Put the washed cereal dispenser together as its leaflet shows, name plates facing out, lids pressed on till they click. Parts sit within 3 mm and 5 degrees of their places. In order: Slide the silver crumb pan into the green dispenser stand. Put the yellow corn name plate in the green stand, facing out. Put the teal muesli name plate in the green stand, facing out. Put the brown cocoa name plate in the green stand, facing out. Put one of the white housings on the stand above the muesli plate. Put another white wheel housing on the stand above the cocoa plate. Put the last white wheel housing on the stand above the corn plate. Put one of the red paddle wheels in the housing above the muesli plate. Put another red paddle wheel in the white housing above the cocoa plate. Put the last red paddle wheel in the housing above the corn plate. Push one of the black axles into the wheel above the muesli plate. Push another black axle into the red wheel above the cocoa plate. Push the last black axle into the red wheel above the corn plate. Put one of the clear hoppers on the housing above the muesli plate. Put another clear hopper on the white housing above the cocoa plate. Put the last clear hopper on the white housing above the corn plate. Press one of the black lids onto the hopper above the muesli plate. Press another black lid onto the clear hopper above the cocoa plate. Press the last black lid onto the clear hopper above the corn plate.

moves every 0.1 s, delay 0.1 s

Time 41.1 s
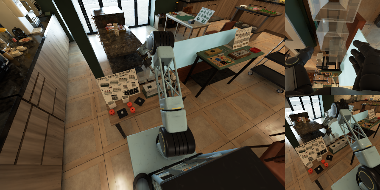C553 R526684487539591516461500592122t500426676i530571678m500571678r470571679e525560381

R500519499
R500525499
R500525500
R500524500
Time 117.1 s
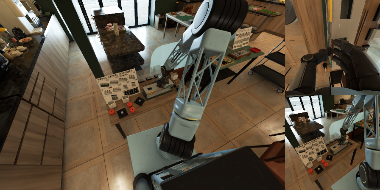C553 R553690423502598521462481591000t500488675i530510678m500510678r470509678e563525348

R500507499
R500502499500499500500
R500500500
hold
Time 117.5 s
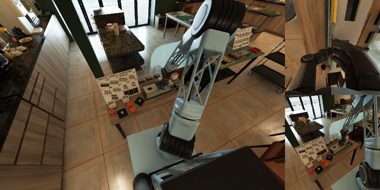C553 R553694422501598522459480589000t500488675i530510678m500510678r470509678e563526350

hold
hold
hold
R500502502503499500500
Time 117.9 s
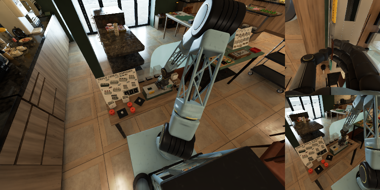C553 R553694423500598522459480589000t500488675i530510678m500510678r470509678e564526350

R501504503505499501500
R500505502
R500504501
R500505501
